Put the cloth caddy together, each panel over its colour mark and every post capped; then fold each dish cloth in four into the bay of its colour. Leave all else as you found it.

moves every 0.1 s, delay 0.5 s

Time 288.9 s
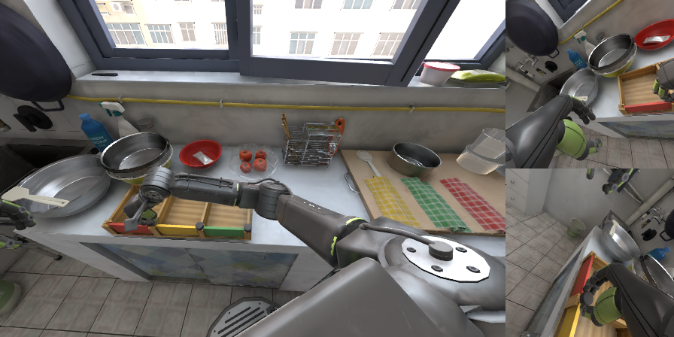C545 R414632312499600500401499513019t514529624i523562625m507564625r490543556l478542551e514599311 L369596286500600500545500411033t515478625i524429626m506429626r490460566l479461560e372553188 E475545

R501502500
R501502500
hold
R501500499
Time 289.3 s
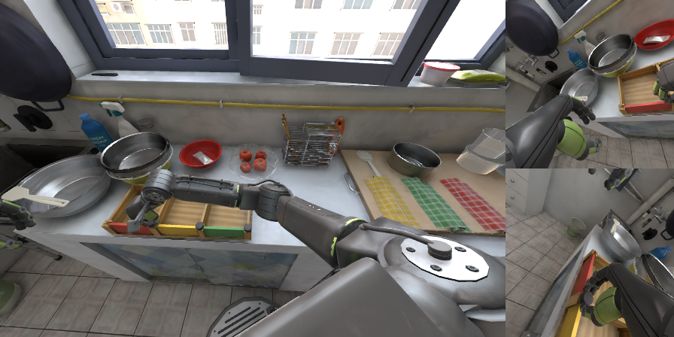C545 R414634313499600500401499513019t514529624i523562625m507564626r490543556l478542551e514600311 L369596286500600500545500411033t515478625i524429626m506429626r490460566l479461560e372553188 E475545

hold
hold
hold
R502500500t502516496i499493498m499492497l500500501
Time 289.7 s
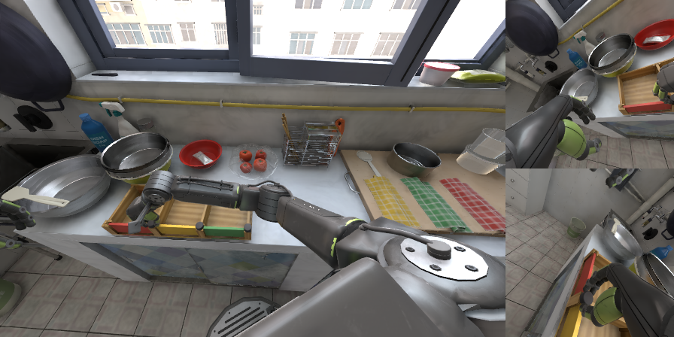C545 R414635313499600500401499513019t515529624i523562625m507563625r490543556l478542551e514600310 L369596286500600500545500411033t515478625i524429626m506429626r490460566l479461560e372553188 E475545

R502501500t503524492i498489496m499488495
Rt503525492
R501501500t502524492i498488496
R501502500l501500500
R501503500t502527490i499487496m499487495
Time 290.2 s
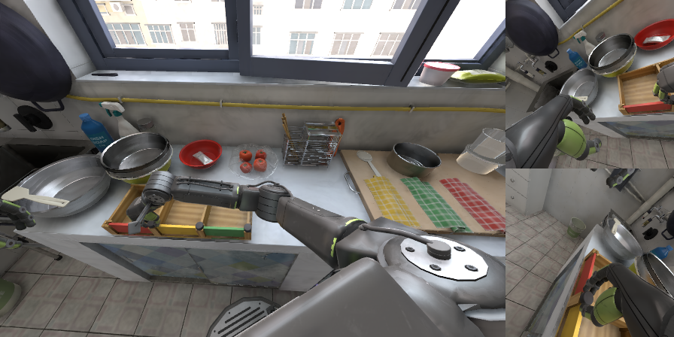C545 R414636313499600500401499513019t515529624i523562625m507563625r489543556l478542551e514600310 L369596286500600500545500411033t515478625i524429626m506429626r490460566l479461560e372553188 E475545

R502503500t502530488i498486495m499485494
R502504499t503533486i498484494m499484493
R502505500
R501505500
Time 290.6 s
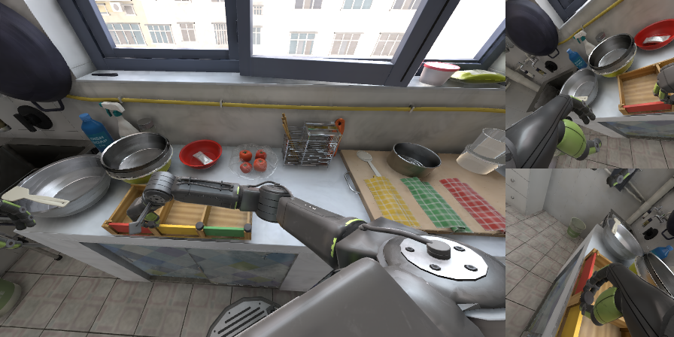C545 R414636313499600500401499513017t516530624i523562625m506562625r489543556l478542551e514601310 L369596286500600500545500411033t515478625i524429626m506429626r490460566l479461560e372553188 E475545

R501506500m500484492
hold
hold
R502505500t502526490i497489496m500488495l500500499
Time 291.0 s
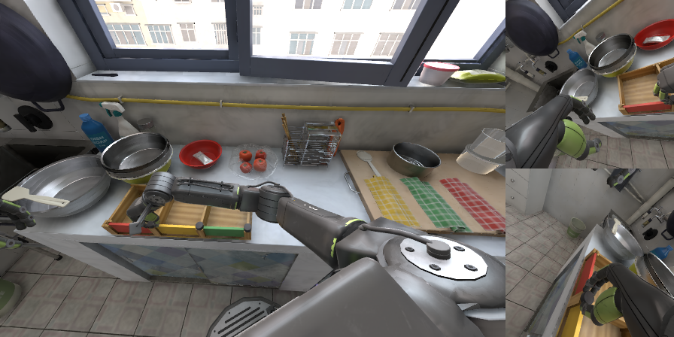C545 R414636313498600500401498513016t515531624i524561625m505562625r489543556l478542551e514601310 L369596286500600500545500411033t515478625i524429626m506429626r490460566l479461560e372553188 E475545

R502504500t501518494i498493497m501492497
R502502500t500513496i498495498m501494498
R502501500t500510498i499496499m501495499
R502501500t500508498i499496499m500496499
Rt500507498i500497499m500497499l501500501
Rt500506499i500498499r500500501
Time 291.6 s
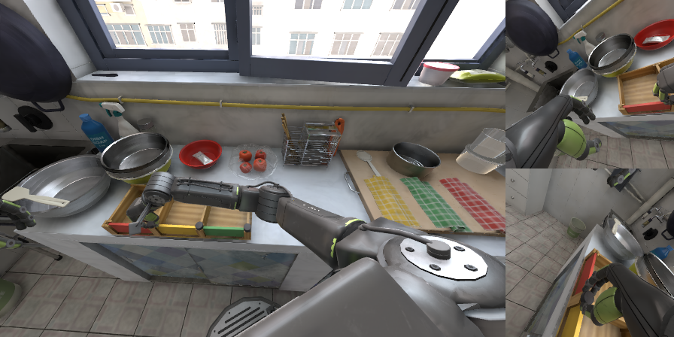C545 R414636313499600500401499513016t515531624i524561625m505562625r489543556l478542551e514601310 L368596286500600500545500411033t515478625i524429626m506429626r490460566l479461560e371553188 E475545

R502501500t499505499m500498499l501499502
R502500500t499504500i499498500r500499502l501499502
R502499500i499499500r500499502l501499502
R502498500t500503500r500499503l500500502
R501497500t500503499l500500502
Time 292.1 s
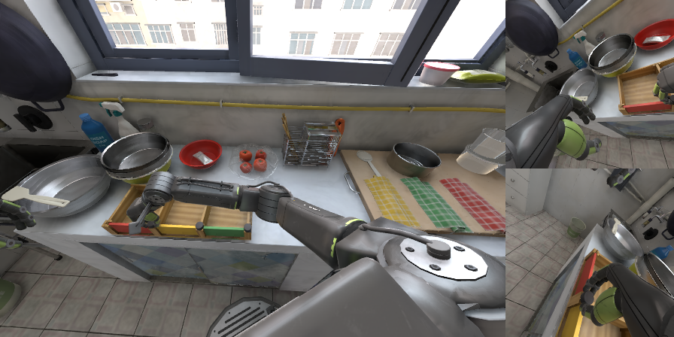C545 R414636313499600500401499513019t515529624i524562625m506563625r489543557l478542551e514601310 L369596286500600500545500411033t515478625i524429626m506429626r490460566l479461560e372553188 E475545

R501496500m500498500
R501496499r500500501l501499501
R501496499l501499501
R501496500i500499500r500499501
hold
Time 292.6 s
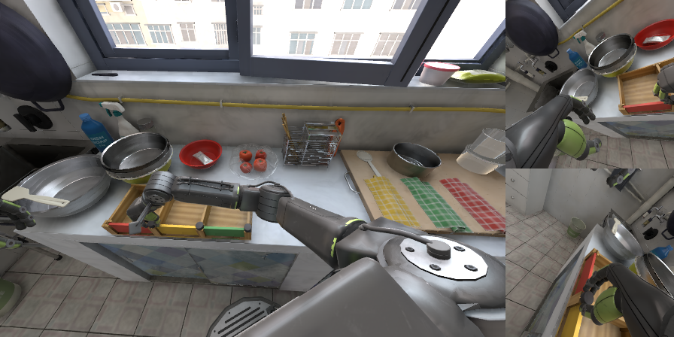C545 R414636313499600500401499513020t515528625i523563625m506564625r490541560l478541554e514600310 L369596286500600500545500411033t515478625i524429626m506429626r490460566l479461560e372553188 E475545

Rl500500501
hold
hold
R502498499t501507498i500497499m500496498l501501500
